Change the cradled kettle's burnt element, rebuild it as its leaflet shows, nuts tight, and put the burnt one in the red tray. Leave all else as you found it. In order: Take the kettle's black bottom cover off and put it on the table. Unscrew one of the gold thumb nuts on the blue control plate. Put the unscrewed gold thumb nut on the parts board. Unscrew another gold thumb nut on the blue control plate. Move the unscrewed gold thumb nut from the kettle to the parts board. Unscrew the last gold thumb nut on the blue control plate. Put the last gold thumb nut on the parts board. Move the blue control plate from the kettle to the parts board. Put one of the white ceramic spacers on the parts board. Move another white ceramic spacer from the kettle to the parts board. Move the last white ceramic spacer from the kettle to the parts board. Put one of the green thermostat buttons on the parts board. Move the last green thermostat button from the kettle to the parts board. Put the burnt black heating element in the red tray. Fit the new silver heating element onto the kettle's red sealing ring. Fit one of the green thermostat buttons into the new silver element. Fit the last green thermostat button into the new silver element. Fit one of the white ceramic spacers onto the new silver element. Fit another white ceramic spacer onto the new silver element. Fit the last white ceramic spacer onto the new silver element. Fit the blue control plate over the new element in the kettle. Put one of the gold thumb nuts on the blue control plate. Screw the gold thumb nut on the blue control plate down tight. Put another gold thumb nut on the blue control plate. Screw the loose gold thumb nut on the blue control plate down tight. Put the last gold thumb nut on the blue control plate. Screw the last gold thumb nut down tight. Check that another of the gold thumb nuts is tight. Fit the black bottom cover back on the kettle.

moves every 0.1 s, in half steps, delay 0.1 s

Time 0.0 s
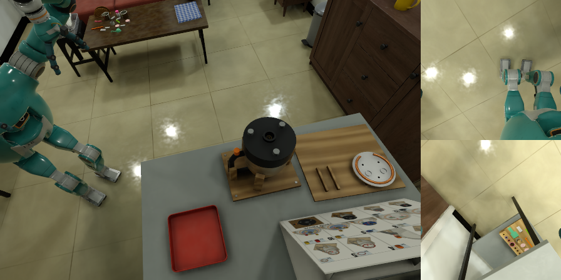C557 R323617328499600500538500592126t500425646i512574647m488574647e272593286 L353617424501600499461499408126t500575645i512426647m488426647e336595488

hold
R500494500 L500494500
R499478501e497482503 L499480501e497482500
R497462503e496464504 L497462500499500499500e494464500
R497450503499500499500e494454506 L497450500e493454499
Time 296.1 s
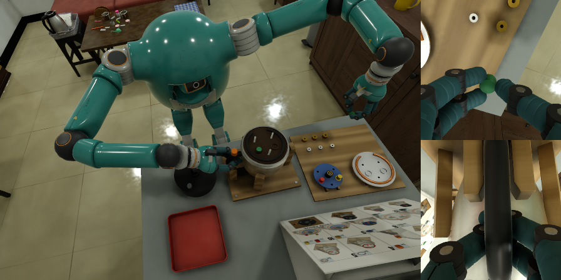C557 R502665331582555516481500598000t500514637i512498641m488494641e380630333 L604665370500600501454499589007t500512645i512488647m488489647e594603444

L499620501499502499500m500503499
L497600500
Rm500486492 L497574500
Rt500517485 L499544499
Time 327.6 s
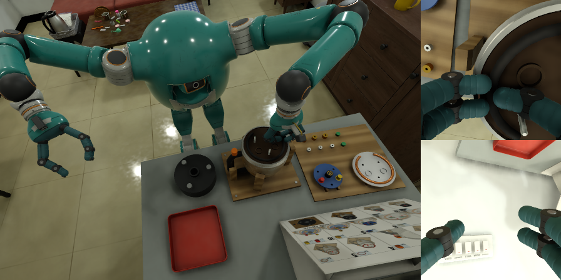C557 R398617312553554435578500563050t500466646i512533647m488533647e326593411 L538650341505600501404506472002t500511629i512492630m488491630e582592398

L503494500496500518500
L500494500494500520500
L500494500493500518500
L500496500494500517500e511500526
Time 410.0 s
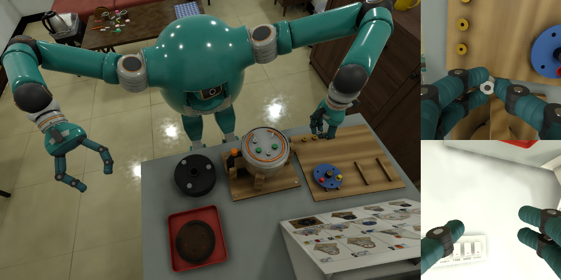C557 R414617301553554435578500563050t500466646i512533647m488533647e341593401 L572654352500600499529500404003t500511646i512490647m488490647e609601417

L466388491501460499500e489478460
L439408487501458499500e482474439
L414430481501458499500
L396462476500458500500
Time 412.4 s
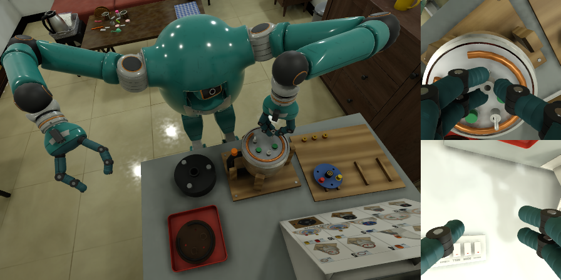C557 R414617301553554435578500563050t500466646i512533647m488533647e341593401 L531640342500600500587500451003t500511646i512490647m488490647e594593381

L500506500
hold
hold
hold
L500508500
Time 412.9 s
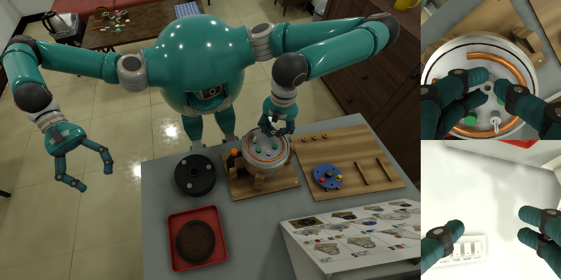C557 R414617301553554435578500563050t500466646i512533647m488533647e341593401 L531641342500600500587500451003t500511646i512490647m488490647e594593381

L500516500
L500520500
L501518501
L501514501
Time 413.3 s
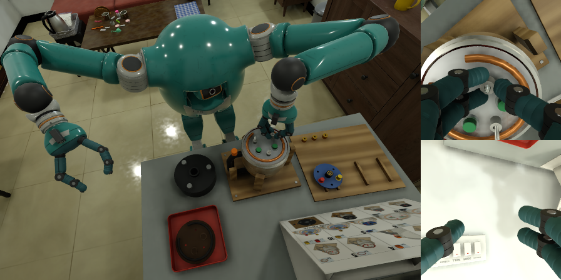C557 R414617301553554435578500563050t500466646i512533647m488533647e341593401 L531644342500600500587500451003t500511646i512490647m488490647e594595381

L500510500
L499508499
L500506500
hold
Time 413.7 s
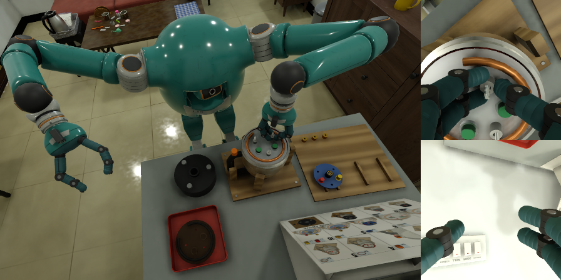C557 R414617301553554435578500563050t500466646i512533647m488533647e341593401 L531646342500600500587500451003t500511646i512490647m488490647e595596381

Lt500497499i500502499m500502499
Lt500499500i500501500m500501500
Lt500501500i500499500m500499500
Lt500502500i500498500m500498500
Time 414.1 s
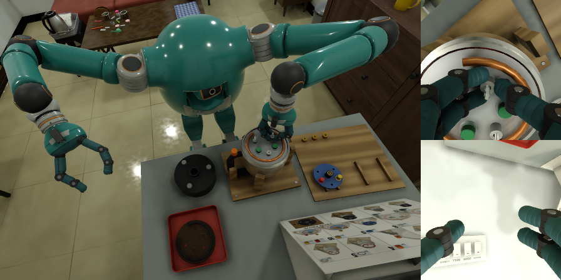C557 R414617301553554435578500563050t500466646i512533647m488533647e341593401 L531646342500600500587500451004t500511646i512490647m488490647e595596381

Lt500503500i500496500m500496500
Lt500503500
Li500496501
Lt500502500i500496501
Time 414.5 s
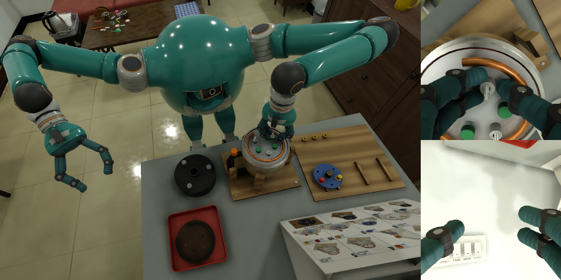C557 R414617301553554435578500563050t500466646i512533647m488533647e341593401 L531646342500600500587500451010t500514646i512488646m488486647e595596381

Li500496501
Li500496501
Lt500502500
Li500497501
hold
L500500500
L500496500
L500490500
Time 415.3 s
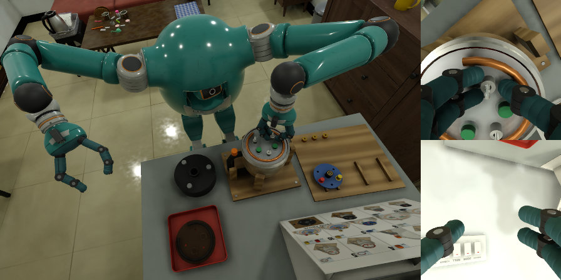C557 R414617301553554435578500563050t500466646i512533647m488533647e341593401 L531646342500600500587500451013t500516645i512485647m488486647e595595381

L500480500
L500472500t500499500i500501500
L500462500
L500458500
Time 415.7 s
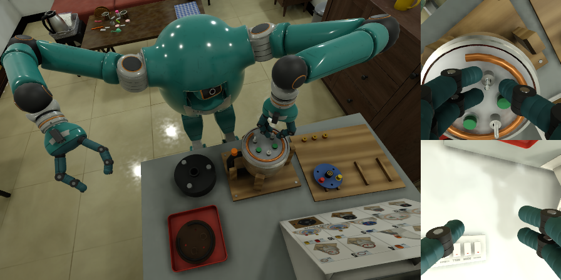C557 R414617301553554435578500563050t500466646i512533647m488533647e341593401 L531641342500600500587500451014t500516646i512484647m488486647e594594381

L500472500i500501500
hold
hold
L500500500
L503498497500504500500t500504500i500497500m500496500
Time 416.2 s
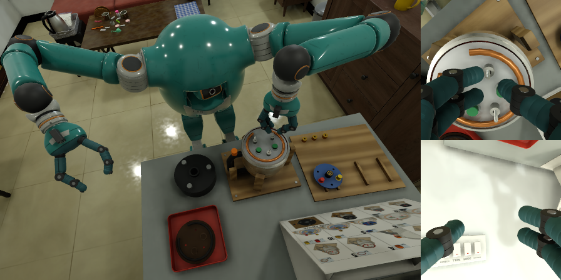C557 R414617301553554435578500563050t500466646i512533647m488533647e341593401 L531636342500600500587500451012t500515645i512485647m488486647e593592381

L520490492500516500500t500508500i500493500m500492500
L543484483500530500500
L574486472500538500500e522506531
L599492464500540500500
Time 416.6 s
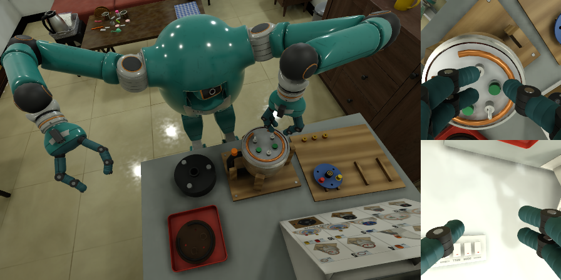C557 R414617301553554435578500563050t500466646i512533647m488533647e341593401 L537634340500600500579500438025t500522645i512480647m488479647e596593385

L611498459500540500500
L614502459500540500500
L612508457500540500500
L609518460499540499500
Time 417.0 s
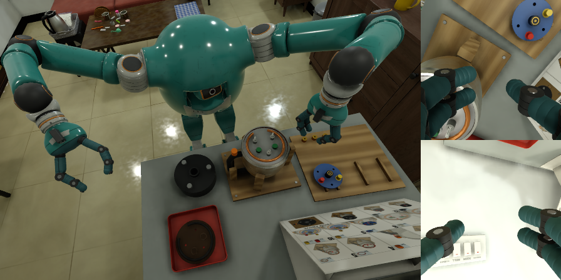C557 R414617301553554435578500563050t500466646i512533647m488533647e341593401 L558633332499600501560501420028t500523645i512479647m488478647e600596391

L588552467499540499500
L565586475499540499500
L541608485499540499500e514528514
L520616492499538501500e511526511
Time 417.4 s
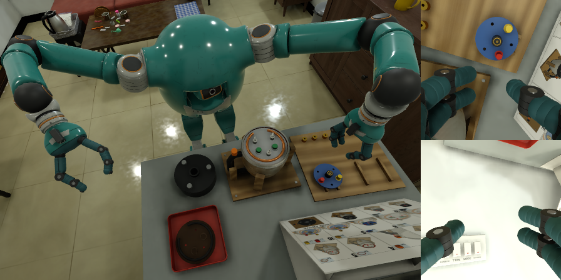C557 R414617301553554435578500563050t500466646i512533647m488533647e341593401 L580647325500600501530501405028t500523645i512479647m488478647e604604394

L506612497499526501500
L501600501499514499500
L499578501
L499556501
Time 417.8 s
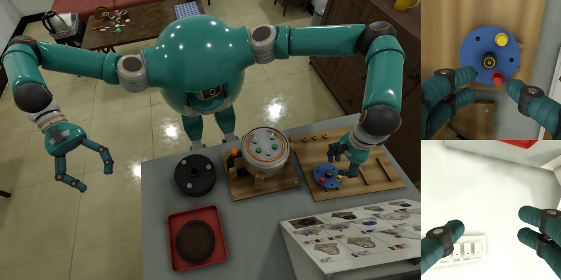C557 R414617301553554435578500563050t500466646i512533647m488533647e341593401 L581668324500600500514500401028t500523645i512479647m488478647e606608395

L500528500
L500508500
hold
hold
L501516499501502501500
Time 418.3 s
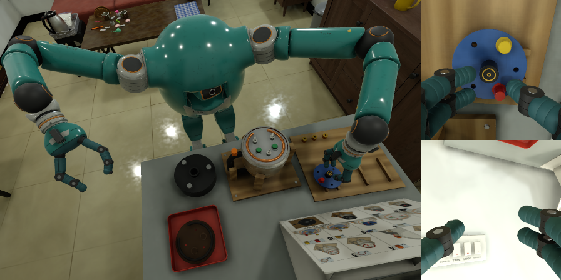C557 R414617301553554435578500563050t500466646i512533647m488533647e341593401 L581676324500600500514500401028t500523645i512479647m488478647e606611395

L501534499
L501540499500502500500
L500534500
L500520500
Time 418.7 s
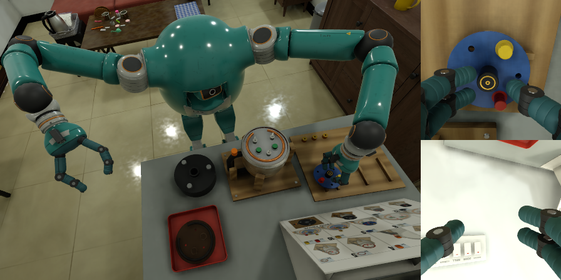C557 R414617301553554435578500563050t500466646i512533647m488533647e341593401 L581682324500600500512500401028t500523645i512479647m488478647e606614394

hold
L500502500
Lt500496500i500506499m500505499
Lt500495500m500506499
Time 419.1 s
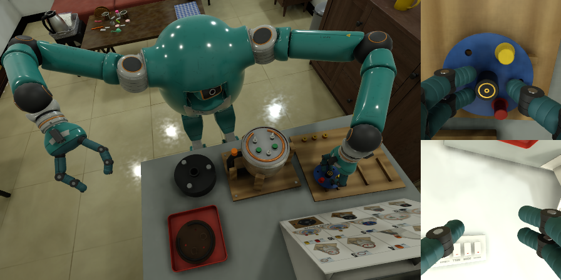C557 R414617301553554435578500563050t500466646i512533647m488533647e341593401 L581684324500600500512500401028t500523645i512479647m488478647e606614394

Lt500495500i500506500m500506500
Lt500495500i500505500m500505500
Lt500495500i500505500m500504500
Lt500499500i500501500m500505500
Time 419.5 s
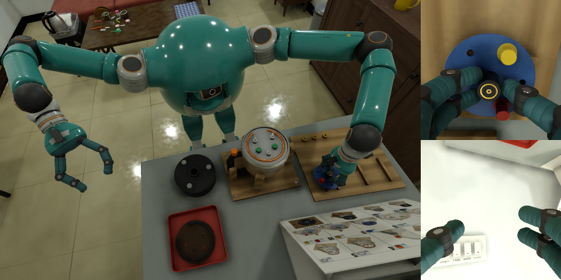C557 R414617301553554435578500563050t500466646i512533647m488533647e341593401 L581684324500600500512500401016t500518646i512484647m488484647e606614394

Lt500497499i500503499m500502499
Lt500491496i500508497m500507497
Lt500485493i500512495m500510495
Lt500488495i500509496m500508497
Li500509497
